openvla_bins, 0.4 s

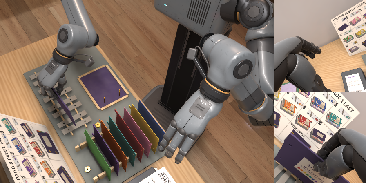R -276 7 1064, -6 56 83, -73 54 -42, 0, tips 17 39 123, 24 54 125, 6 53 124, -13 51 121. L 105 101 756, -6 56 83, 63 -62 47, 96, tips 17 13 122, 29 -106 123, 6 -107 125, -18 -107 121. Camera 1091, 6 -56 -83

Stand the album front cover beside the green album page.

139 150 115 126 144 151 0 128 128 128 128 128 128 128 128 128 128 128 128 128 128 128 128 128 128 255 128 128 128 128 128 128 128 128 128 128 128 128
